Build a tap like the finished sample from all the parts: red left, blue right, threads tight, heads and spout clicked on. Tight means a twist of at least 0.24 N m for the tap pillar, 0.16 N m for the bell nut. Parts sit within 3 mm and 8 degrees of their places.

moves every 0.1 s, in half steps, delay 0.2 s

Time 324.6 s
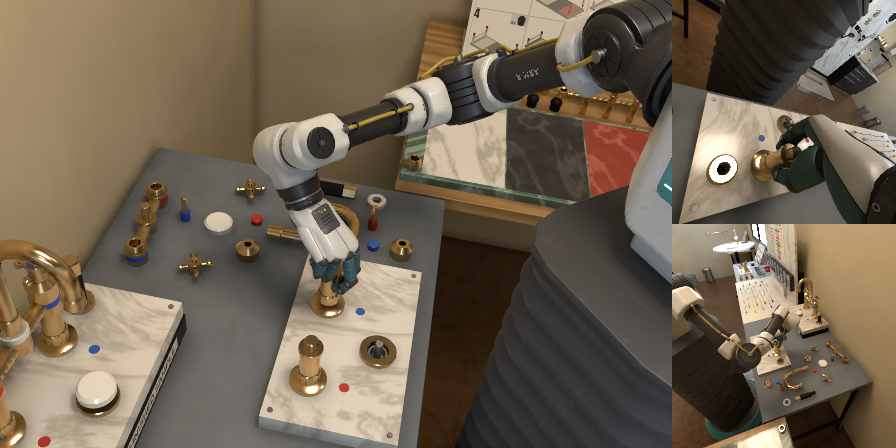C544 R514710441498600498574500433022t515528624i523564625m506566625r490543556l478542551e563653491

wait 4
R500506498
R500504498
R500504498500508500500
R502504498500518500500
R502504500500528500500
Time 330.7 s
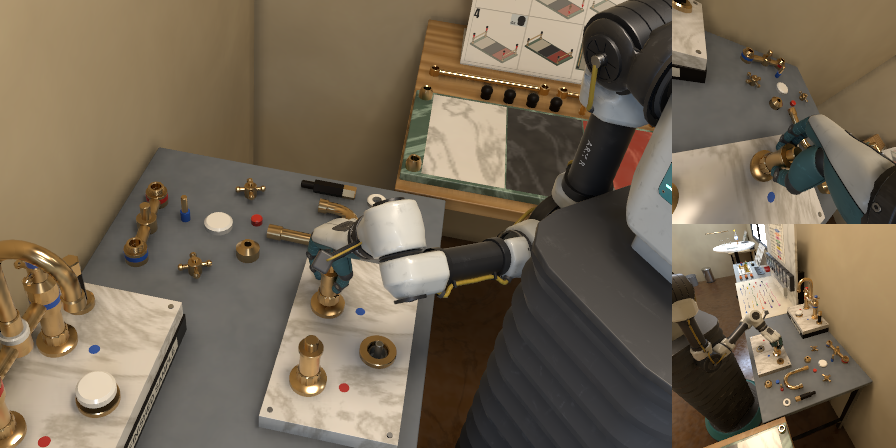C544 R513711440502600502444499583022t516527624i523564625m506565625r490543556l478542551e601681444

R500502498500530498500
R500502498500518500500
hold
hold
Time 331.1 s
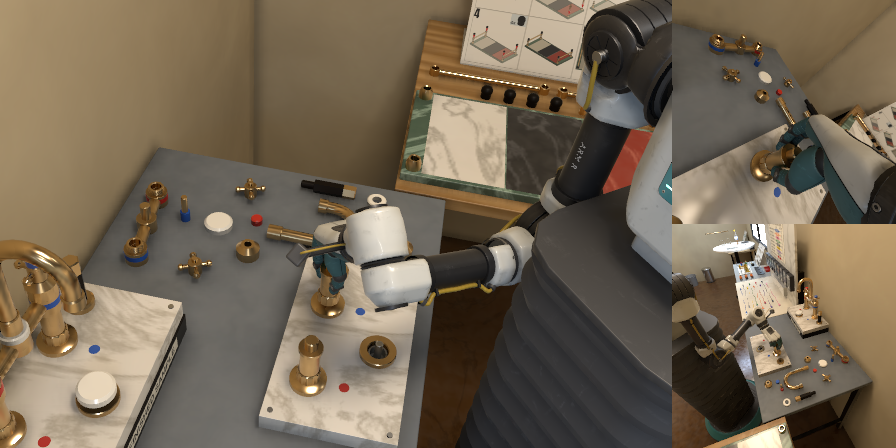C544 R513711440502600502466499594022t515527624i523564625m506565625r490543556l478542551e595682440

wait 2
R500506498t502513497i499494498m500493497
R502508498t501504499i500498499m500498499
R502510500498488500500t500499500i500501500m500501500
R502512500496476502500t500497500i500504500m500504500
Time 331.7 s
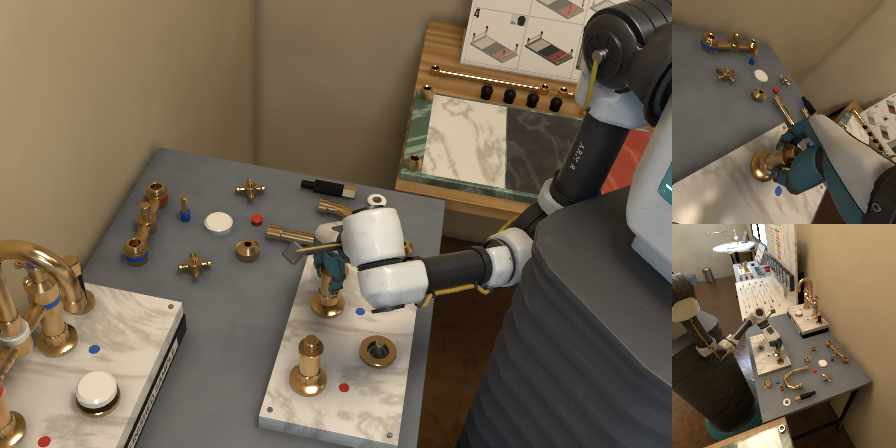C544 R513711440502600502469499595022t515527624i523564625m506565625r490543556l478542551e594682440

R502506500496462504500t500495500i500506500m500507500
R502500500498448502500t500485500i500516500m500516500r500500503l500499501
R502496500500424500500i500514501m500513501r500500504l501498505
R502496500500402500500t500492501r500499504l500498504
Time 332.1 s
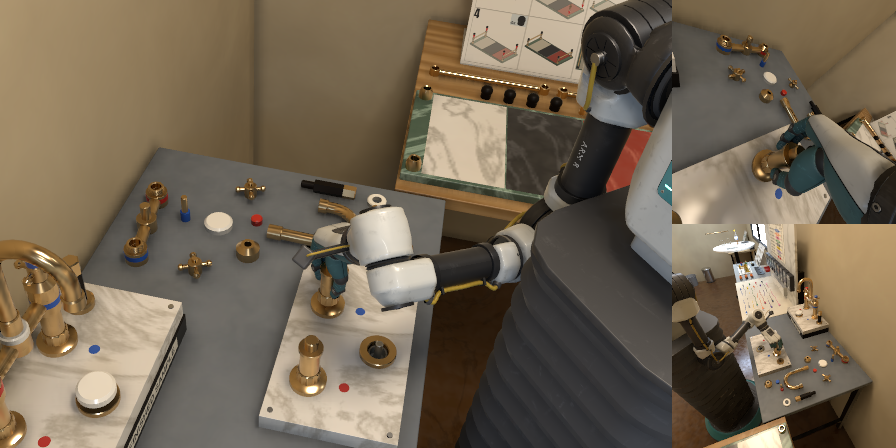C544 R513713440501600500460500591028t515524624i523566625m507567625r490543556l478542551e599681443

R502496498500390502500r500496505l501499506
R500498498498388502500t500501500r500497504l500499504
R500498496498392500500r500499504l501499504
R500496494498396500500r500500502l500500502
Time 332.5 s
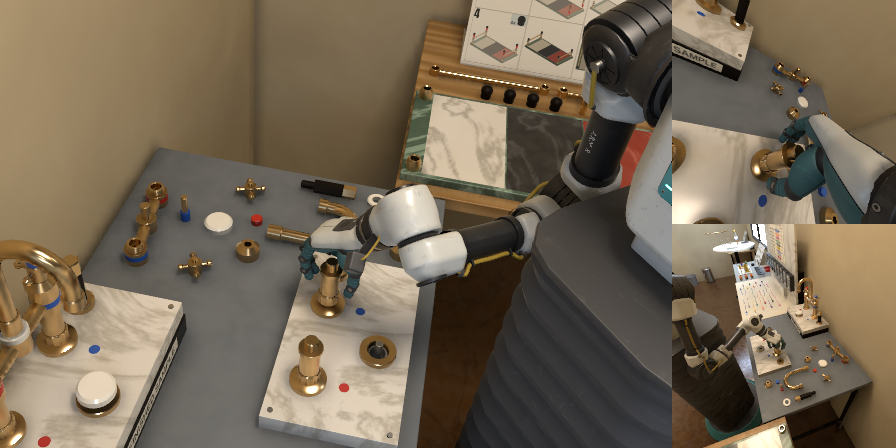C544 R514713441501600500418501557055t515511624i523581625m507581625r490542560l478540555e608677460

R500496494498404500500r500500502
R500498494498408500500
R502498494498412500500
R502498496500420498500
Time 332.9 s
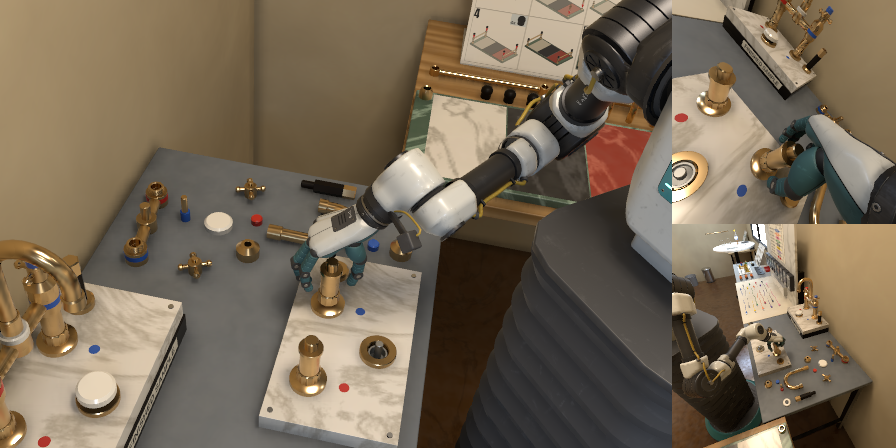C544 R514713441500600501402500479054t515512624i523581626m507581625r490540565l478539559e603660492

R500498498500426498500
R498498498498434500500
R496498496498440500500
R498498498500444500500
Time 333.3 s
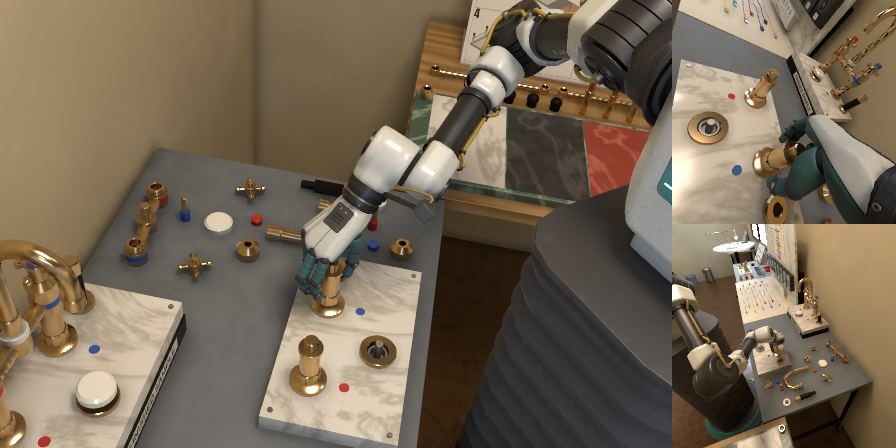C544 R515713441500600501424501435054t515512624i523581626m507581625r490540566l478539559e584635511

R498498498500448498500
R500498500502448498500
R500496498500448500500
R502496496500446500500
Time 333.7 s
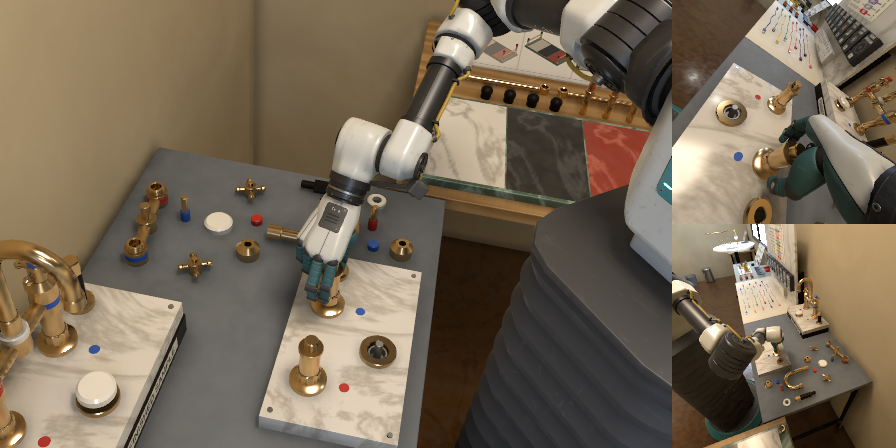C544 R514713441500600501461501408054t515512624i523581626m507581625r490540566l478539559e569622512

R502496496500444500500
R502498494500436498500
R500498496500430498500
R500496494498422498500
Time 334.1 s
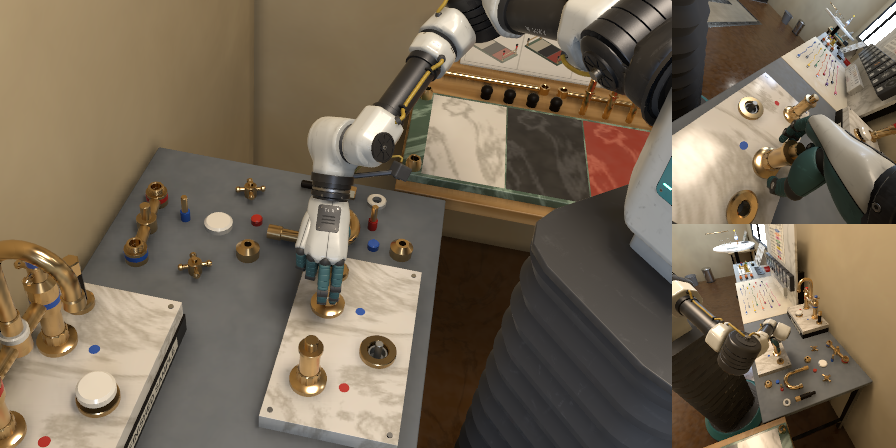C544 R514713442500600501496501400054t515512624i523581626m507581625r490540566l478539559e566626510

R500496496500414500500
R500498498500416500500
R500500498502426500500
R502500500502446498500
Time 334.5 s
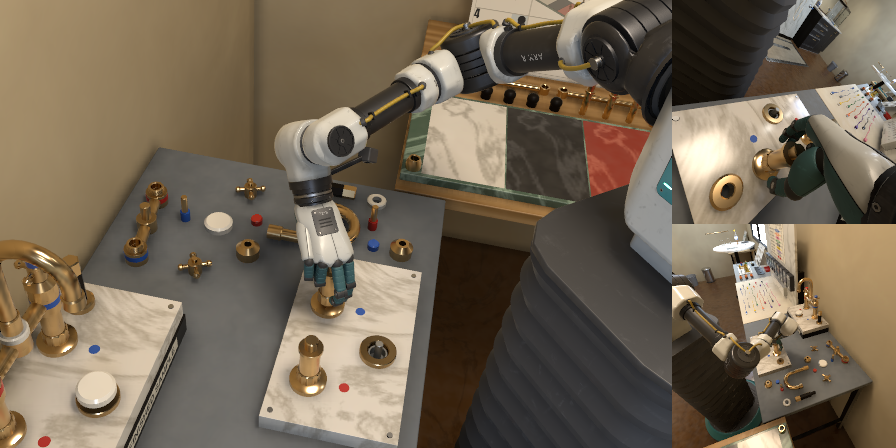C544 R514713441499600500546500411054t515512624i523581626m507581625r490540566l478539559e566646499

R502498500
R500498500504492500500
hold
hold
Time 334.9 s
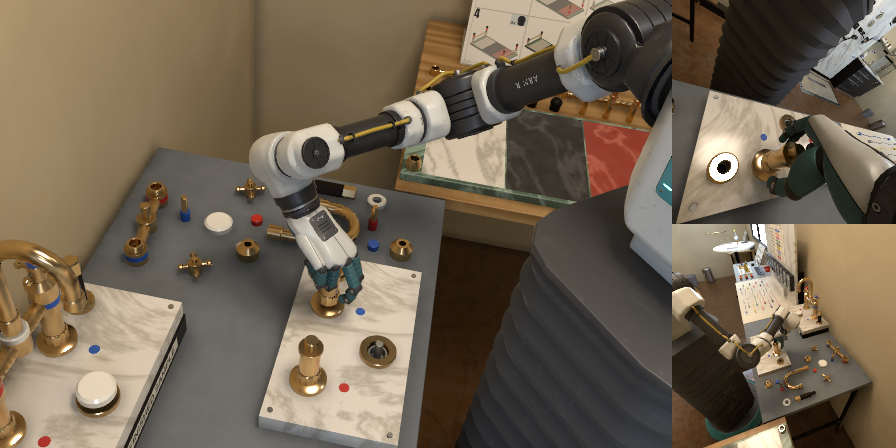C544 R514713441500600499576499435054t515512624i523581626m507581625r490540566l478539559e564657487

Rt500505500i500495500m500495500
R502498498
Rt500505500i500495500m500495500
Rt500504500i500495500m500495500
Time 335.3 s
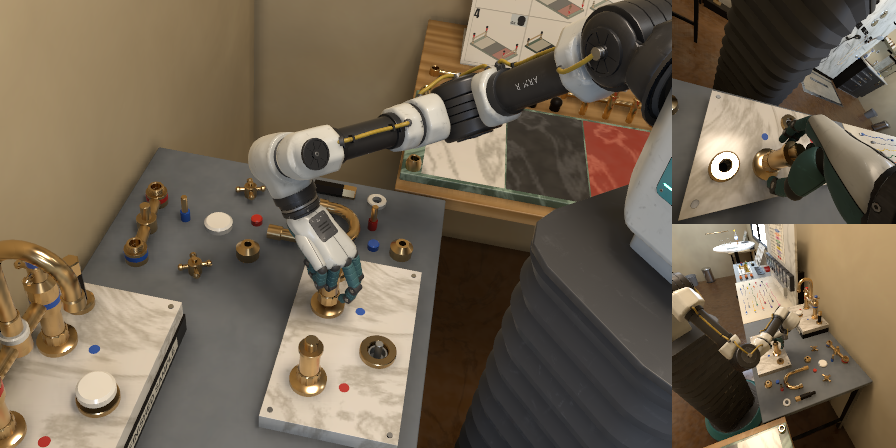C544 R514713441500600500576500435053t515513624i523581626m507581625r490540566l478539559e563658486

Rt500504500i500495500m500495500
Ri500495500m500495500
Rt500504500i500495500m500495500
Rt500504500i500495500m500495500
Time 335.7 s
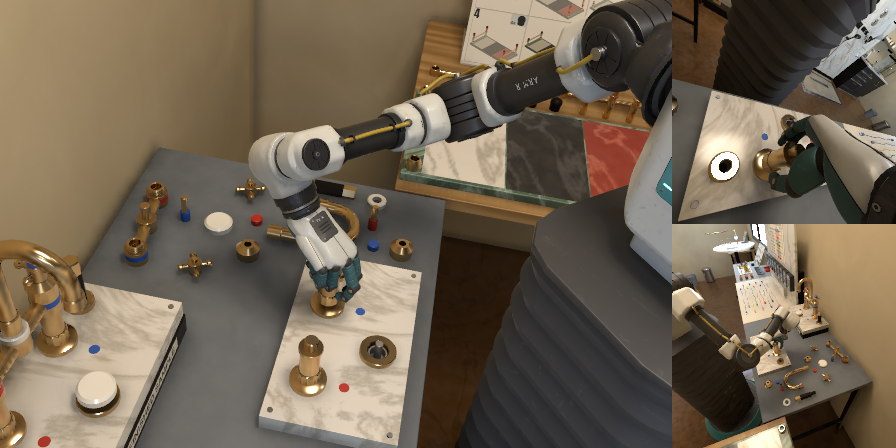C544 R514713441500600501576501435040t515519624i523574626m506574625r490540566l478539559e564658486

Ri500494500m500495500
Rt500504500i500494500m500495500
Rt500504500i500494500m500495500
Rt499504500i500499499m500500499
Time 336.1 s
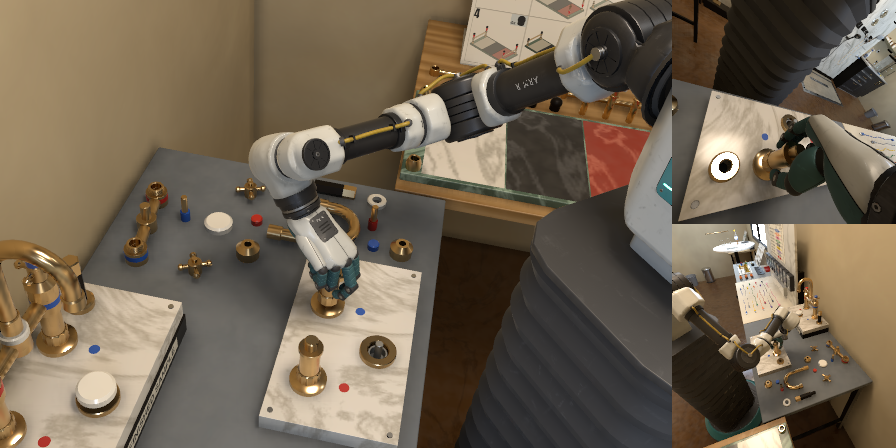C544 R514713441500600501576501435030t515523624i523567626m506568625r490540566l478539559e564658486

Rt499501500i500500499
Rt500507498i499494498m500495498r500501499
Rt501515496i499489497m499490497r500500497l501500497
Rt502522493i498485496m499486495
Rm499488496r500500497
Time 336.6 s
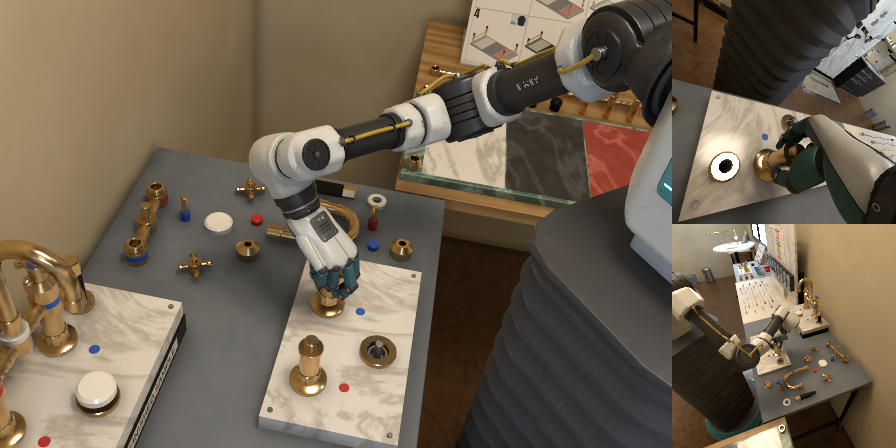C544 R514713441500600501576501435025t515526624i524566625m507567625r490540566l478539559e564658486

Rr500500497l501500498
Rl501500498
Rr500500497l500500498
Rl500500498
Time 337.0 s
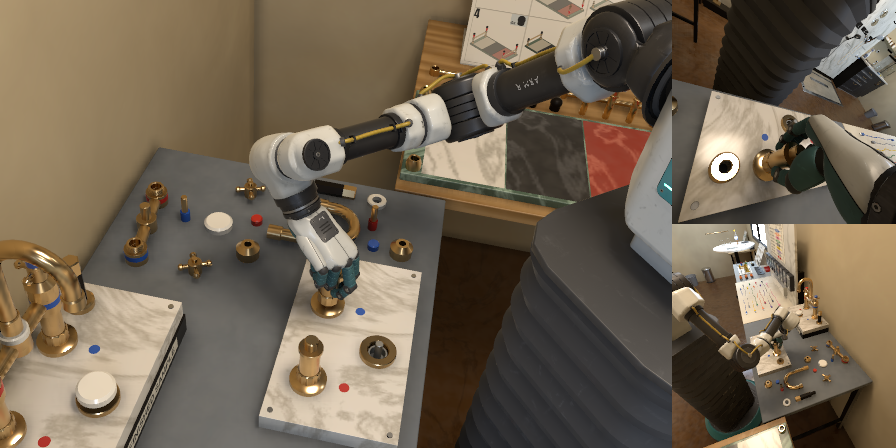C544 R514713441500600501576500435022t515527624i524564625m506564625r490540561l479539556e564658486

Rr500501497l500500498
R500498498500502500500
R500498498500508500500r500501498l500501498
R500498498500518500500
R500498498500532500500
R500498498500548500500r500501499l500501499
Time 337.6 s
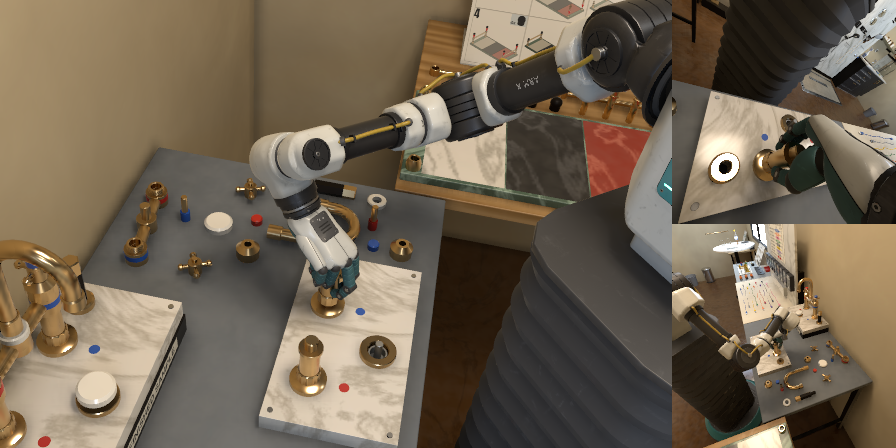C544 R514713441500600500575500434022t515527624i524564625m506564625r490541558l479540553e564657487

R500498498500568500500
R500498498500578502500
R500498498500576502500t503521494r499502499l500501499
R500498498500568500500
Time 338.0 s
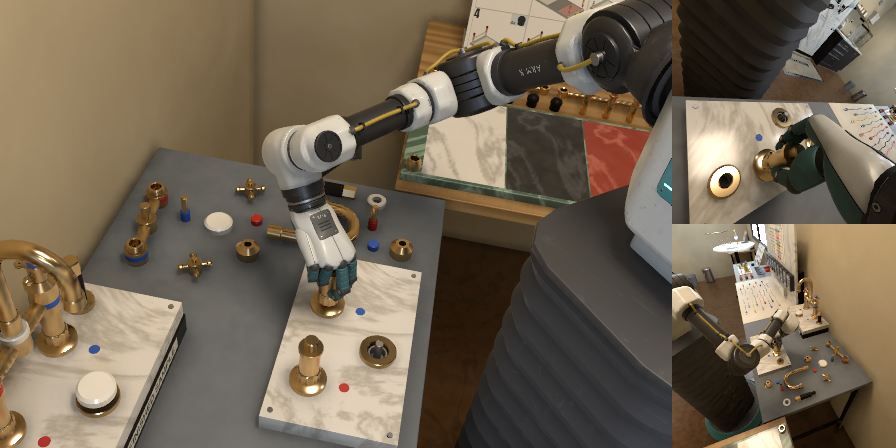C544 R514713441500600501557500418022t515527624i524564625m506564625r490541557l478541552e566649497

R498498498500560500500
R498500498500554500500
R498498500500552502500
R500498500500550502500
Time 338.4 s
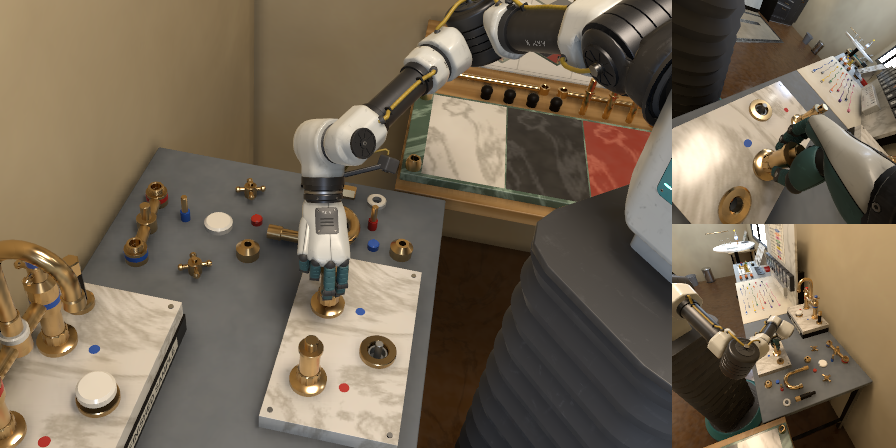C544 R514713441501600501511501401022t515527624i524564625m506564625r490543556l478542551e567632508

R500498498500550500500
R500498498500550500500
R500498498500550500500
R502498498500550502500
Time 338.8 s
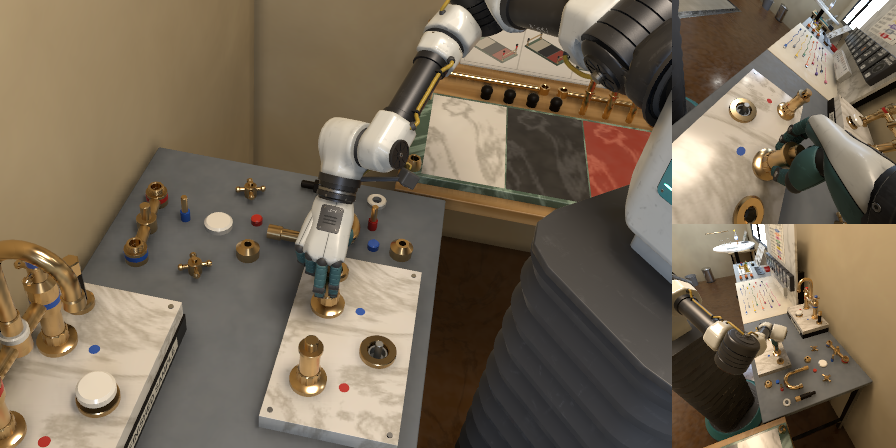C544 R514713441500600501477501403022t515528624i524564626m506564625r490543556l478542551e567622512

R500498498500550500500
R500498498502552500500
R500498498502554500500
R500496498502558500500
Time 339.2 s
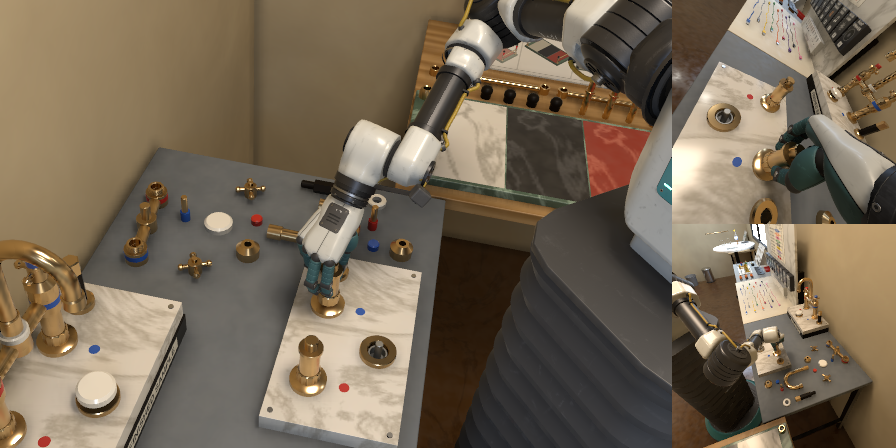C544 R514713441500600500442500418022t515528624i524564626m506564625r490543556l478542551e577629512

R500496498500566500500
R500496498500576502500
R500496498502584502500
R500496498502588500500
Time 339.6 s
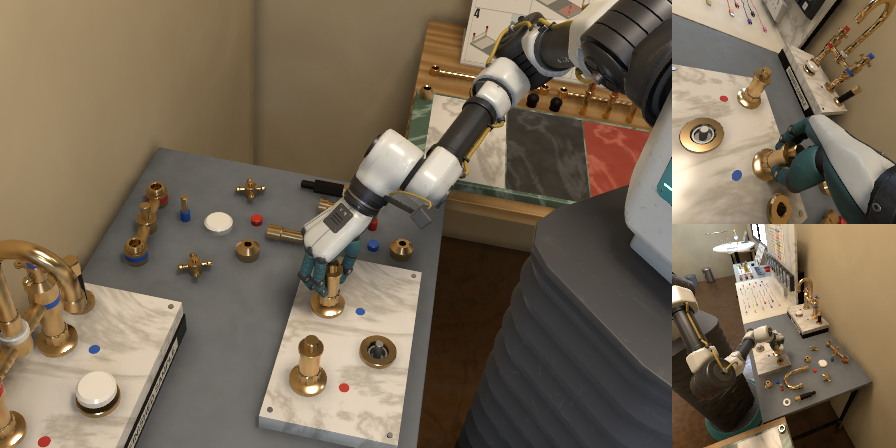C544 R514713441501600500415501448022t516528624i524564626m506564625r490543556l478542551e592645506

R500496498502588500500
R500496500502588500500
R500498500502588500500
R500498500502588500500
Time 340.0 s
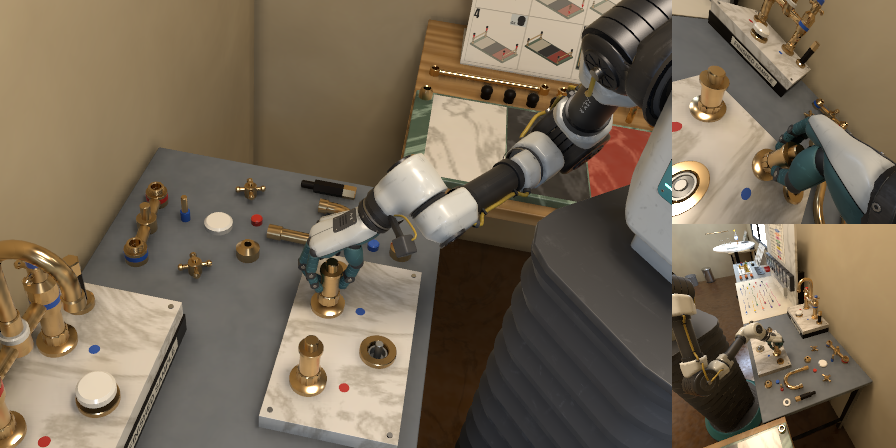C544 R514713440500600499400500504022t516528624i524564626m506564625r490543556l478542551e608668480

R500498500502590500500
R500498498502590498500
R500498498502590498500
R500498498500580500500
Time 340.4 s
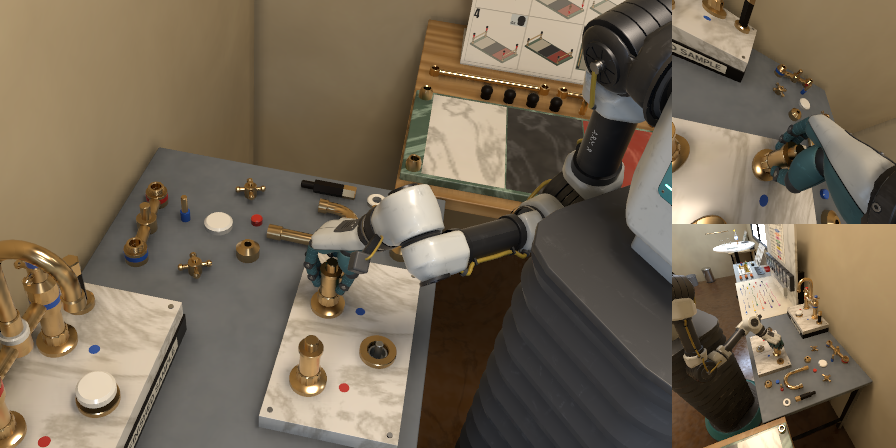C544 R514713440500600499416500554022t516527624i524564626m506564625r490543556l478542551e608679455

R500498498500566500500
R500498498502544500500
R500498498502522498500
hold
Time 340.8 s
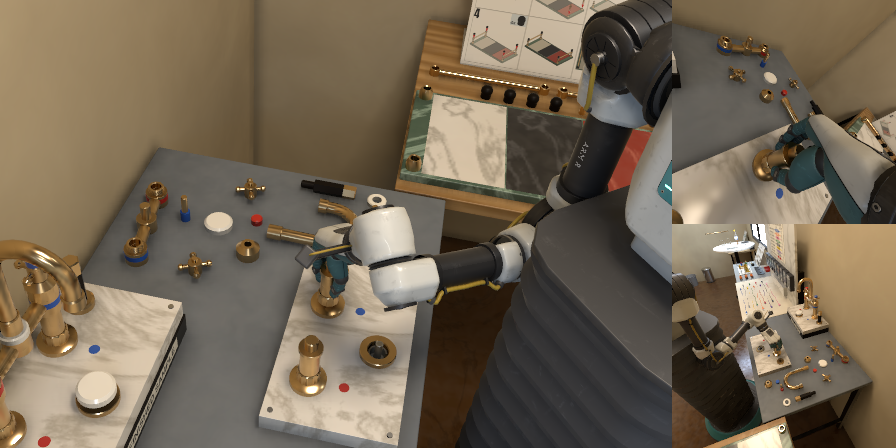C544 R513713440500600499464501593022t515527624i524564625m505564625r490543556l478542551e598681442

hold
hold
hold
Rt501512497i499493498m500494498
R502496498t500501500i500499500m500499500
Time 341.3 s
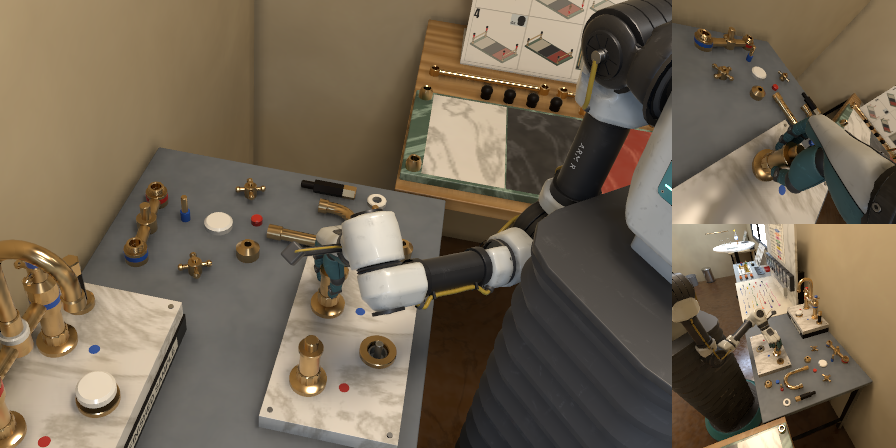C544 R513713440500600500473500596022t515527624i524564626m505564625r490543556l478542551e595682440

Rt500498500i500502500m500502500
Rt500496500i500504500m500504500
Rt500492499i500510499m500510499r500499502l500499501
Rt500485499i499518499m500517499r500498504l500498504
Rt500489500i499514500m501513500r501497505l501497504
Ri499507500r500499506l501499505
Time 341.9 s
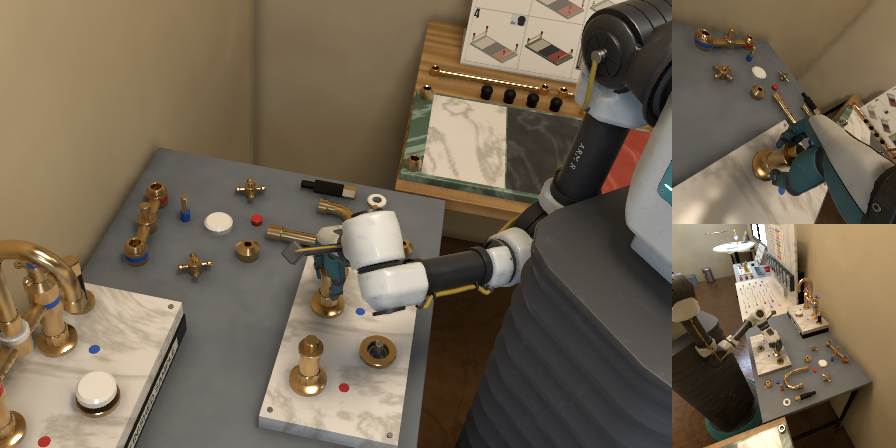C544 R514713440501600500473500596035t515521624i524571625m505571625r490542557l478541551e595682440

hold
Rr500500504l500500502
R500498498500494500500t500501500l500500502
R500498498500484500500r500500502
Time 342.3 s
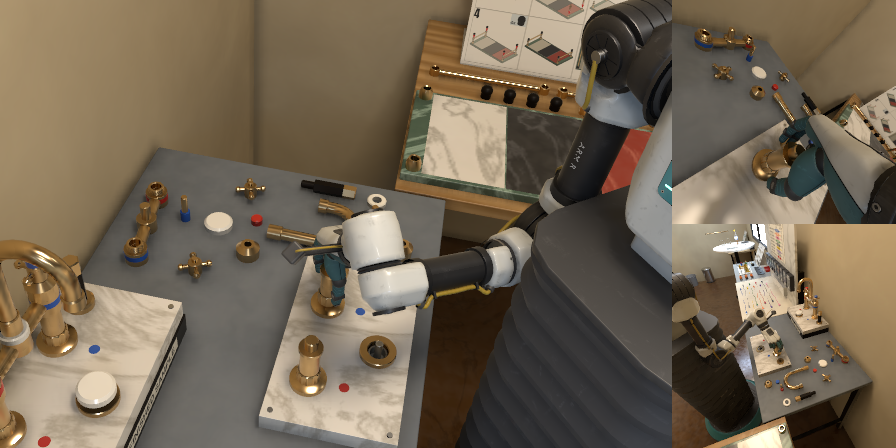C544 R514713440501600500473500596055t515512624i523582625m506581625r490541563l478540556e595682440

R500498498500470500500r500500502l500500502
R502496500500456500500
R502496500500438500500
R502498500500412500500l501500501
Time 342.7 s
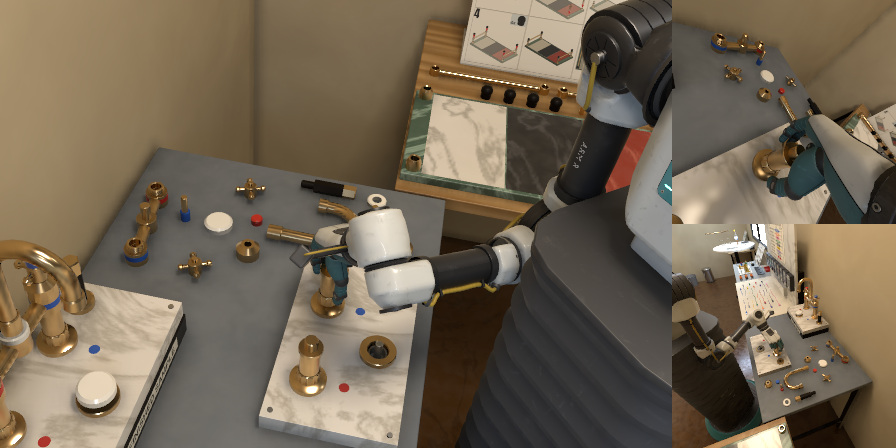C544 R513713440501600500460500592054t515512624i523581625m506581625r490540566l478539558e597681441

R500498500500396502500
R500498498498388502500
R500496498498390500500
R500496496498394500500
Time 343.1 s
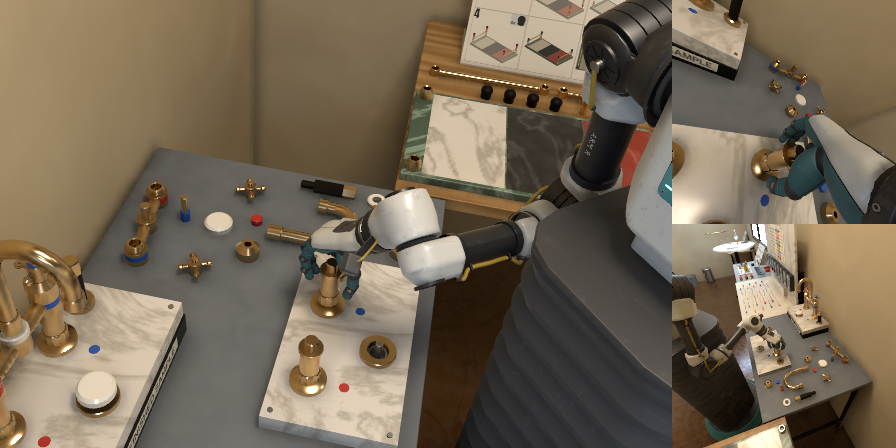C544 R514713441501600500420500560054t515512624i523581625m506581625r490540566l479539559e607679454

R500498496498398500500
R502498496498404500500
R502498496498408500500
R500498494498414500500
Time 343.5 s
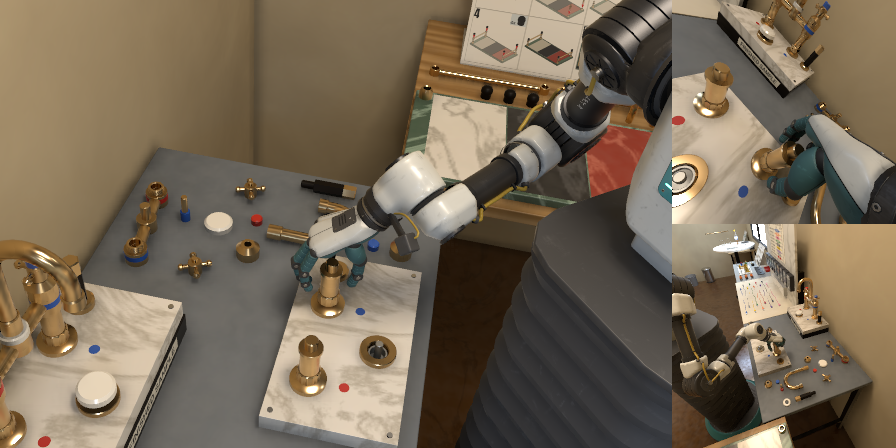C544 R514713441501600501400501491054t515512624i523581625m506581625r490540566l479539560e606664487

R498498496498420500500
R498498496500430500500
R498498496500436498500
R498498496500442498500
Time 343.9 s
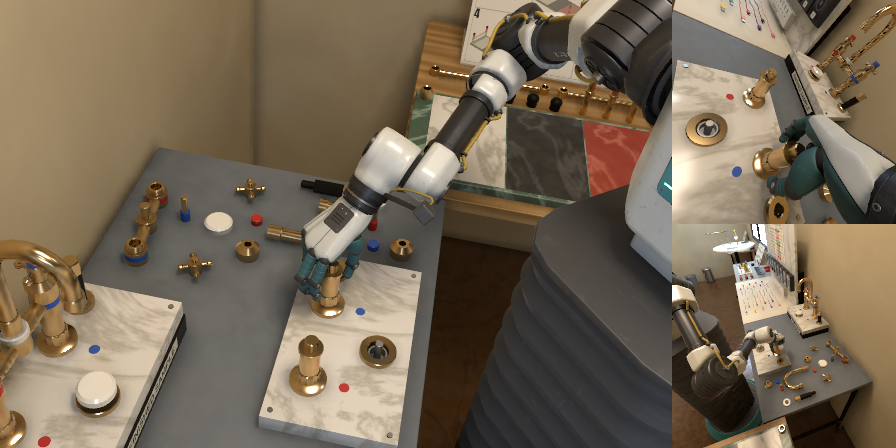C544 R515713441500600500423500436054t515512624i523581625m506581625r490540566l479539560e588639509

R498498498500444500500
R498498500500446500500
R498498498500448500500
R498498498500446498500
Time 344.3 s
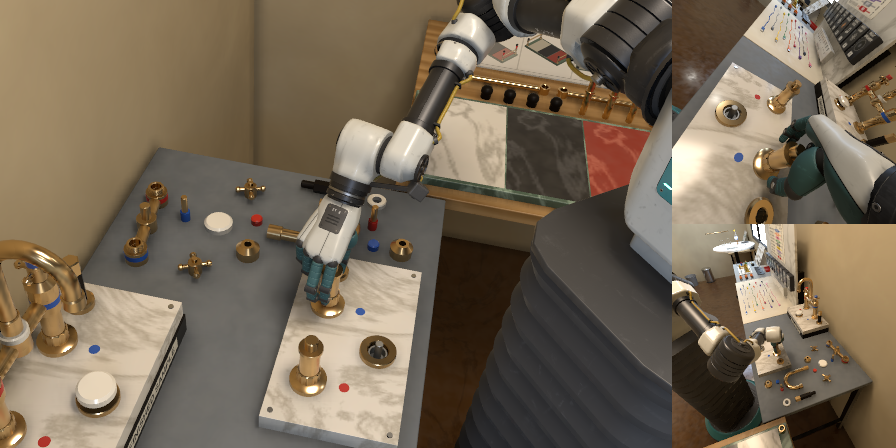C544 R514713441500600501460501409054t515512624i523581625m506581625r490540566l479539560e572625512

R502496496500442498500
R502496496500438498500
R502496496500434500500
R502496496498428500500
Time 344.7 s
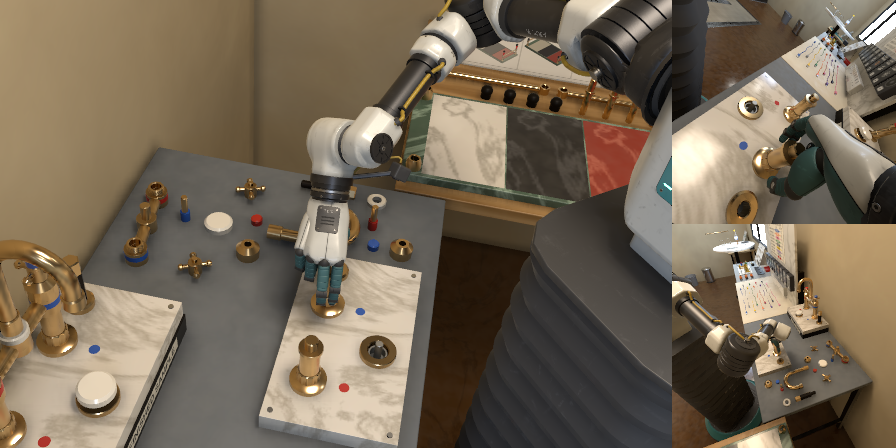C544 R514713441500600501496501400054t515512624i523581625m506581625r490540566l479539560e567626510

R500496496500420500500
R500498498500414498500
R500498498502422498500
R500498498502434500500
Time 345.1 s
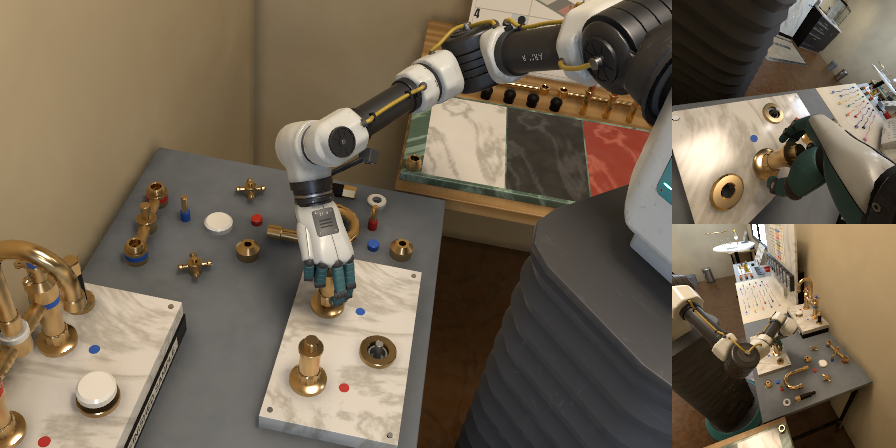C544 R514713441499600500546500411054t515512624i523581625m506581625r490540566l479539560e567643501

R500498498502458500500
hold
hold
R502498500502500500500
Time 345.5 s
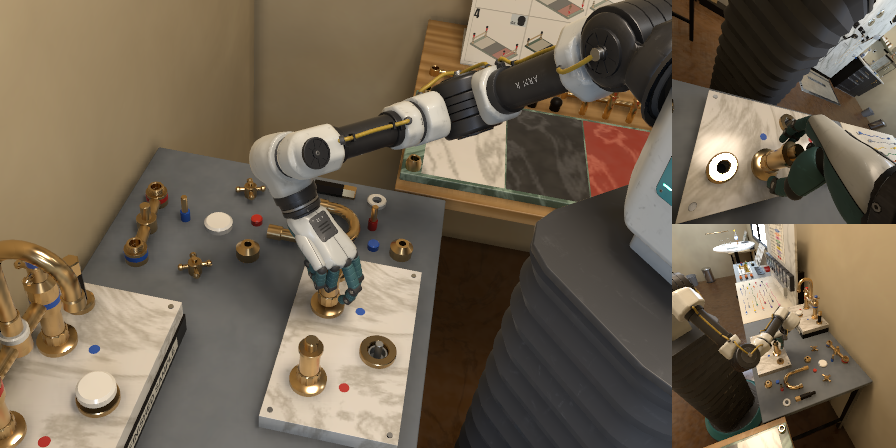C544 R513713441500600499576500435054t515512624i523581625m506581625r490540566l479539560e564657487

hold
R500498498
Rt500505500i500495500m500495500
hold
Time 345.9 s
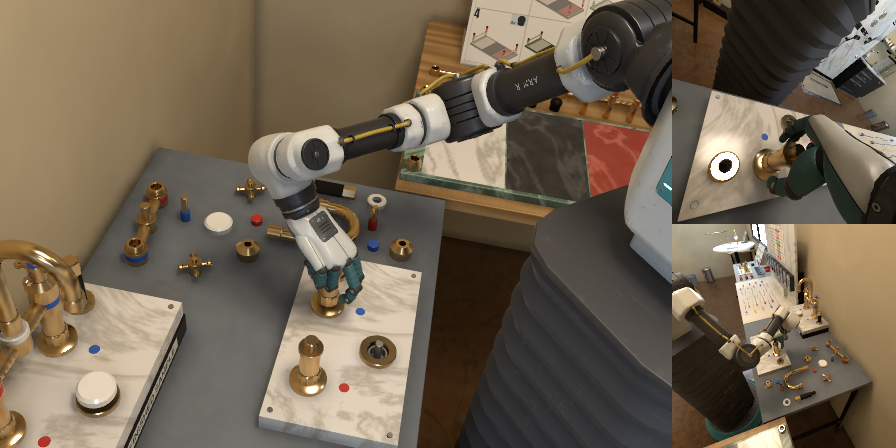C544 R514713441500600500576500435054t515512624i523581625m506581625r490540566l479539560e564658486

Rt500505500i500495500m500495500
Rt500504500i500495500m500495500
Rt500504500m500495500
Rt500504500i500496500m500495500
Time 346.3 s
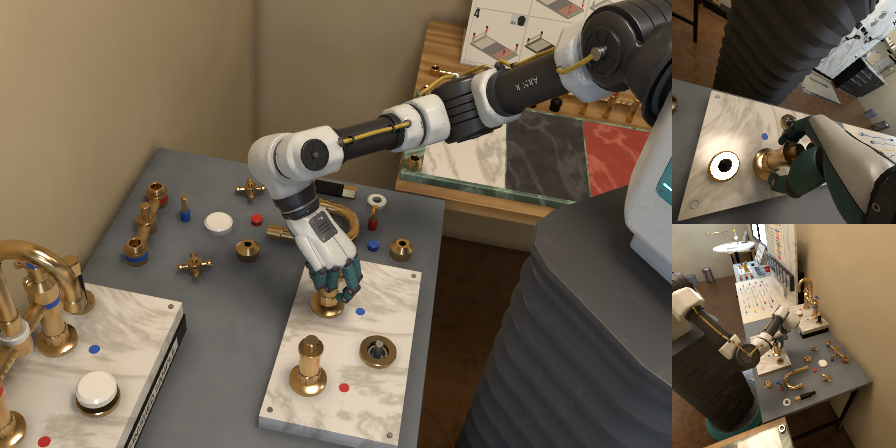C544 R514713441500600500576500435044t515517624i523576625m506576625r490540566l479539560e564658486

Rt500504500i500496500m500495500
Rt500504500i500496500m500495500
Rt500504500i500496500m500495500
Rt500504500i500496500m500495500
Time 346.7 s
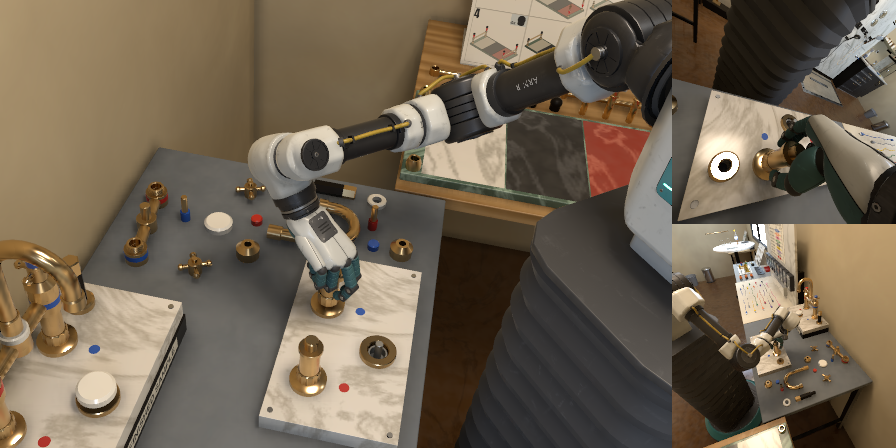C544 R514713441500600500576500435035t515521624i523572625m506571625r490540566l479539560e564658486

Rt500504500i500496500m500495500
Rt499504500i500496500m500499500
Rt499500500i501500500m500498499
Rt500507498i500497499m500495498r500500499l500500499
Rt501516496i499493498m499491497r500500497l500500497
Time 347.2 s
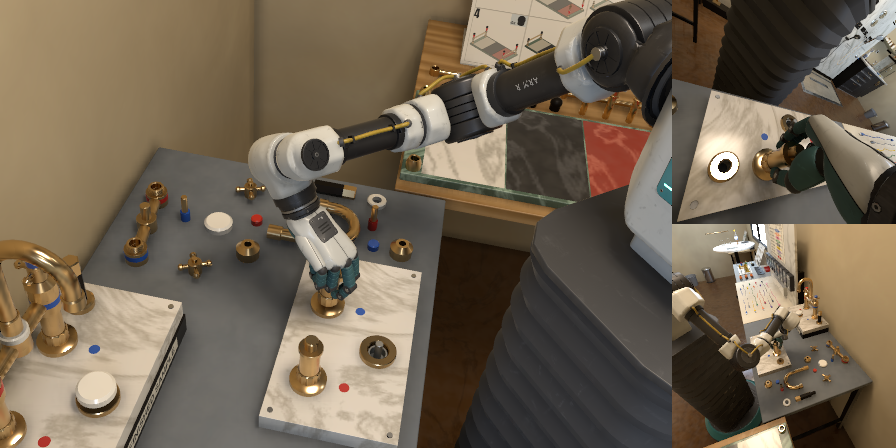C544 R514713441500600500576500435026t516525625i523567625m506566626r490540566l479539560e564658486

Rt502520494i498491497m499489495
Rr500500497
Rt502520494i499490497m500488495r500500497l501500498
Rm500488496l501501498
Rr500500497l501501498
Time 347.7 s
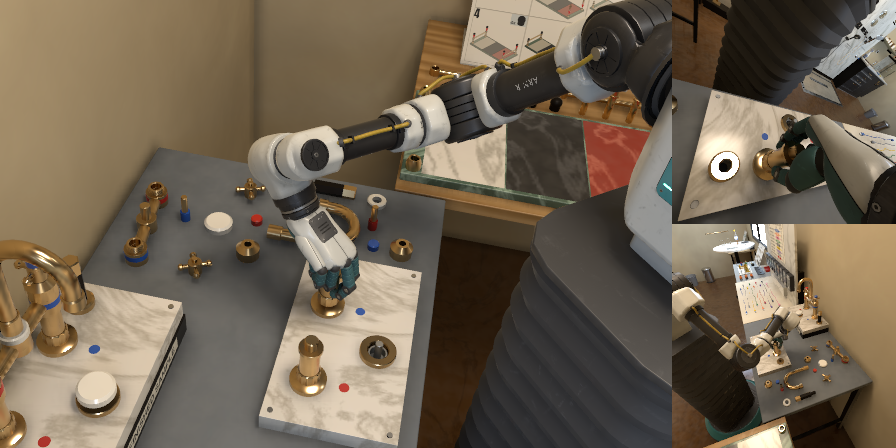C544 R514713441500600500576500435022t515528624i523566625m506565625r490540563l479539557e564658486

Rt503521493i498490497r500500497l500500498
Rm500488495l500500498
R502498500500504500500r500501497l500500498
R502498500500512500500
R502498500500524500500
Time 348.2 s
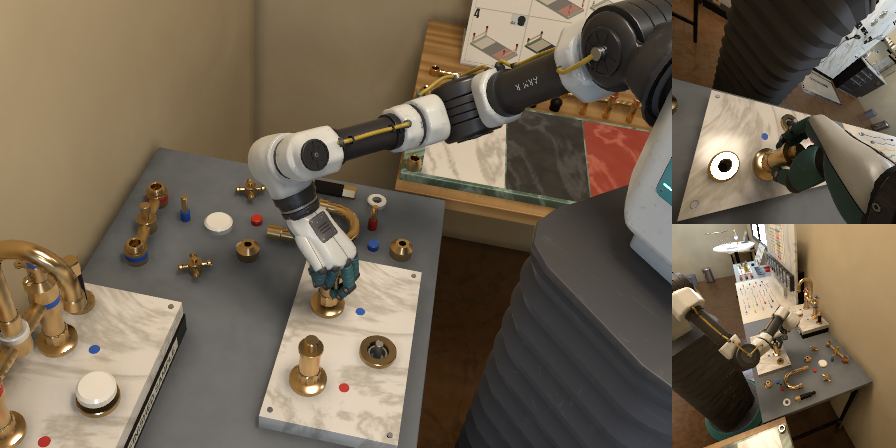C544 R514713441500600500576500435022t515528624i524565625m506565625r490540559l479540554e564658486

R502500500500536500500i498489497r499501498l500501499
R502500500500556500500
R502500498500574500500
R502498498500580500500
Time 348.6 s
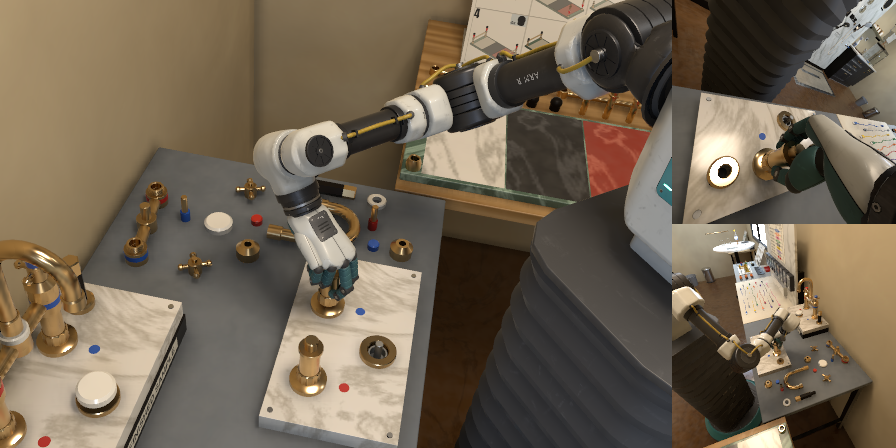C544 R514713441500600500566500425022t515528624i524565625m506565625r490541557l479540552e565654491

R502498498500574500500r500502499l500501499
R502500498500564500500
R502500500500556500500
R502500500500554500500
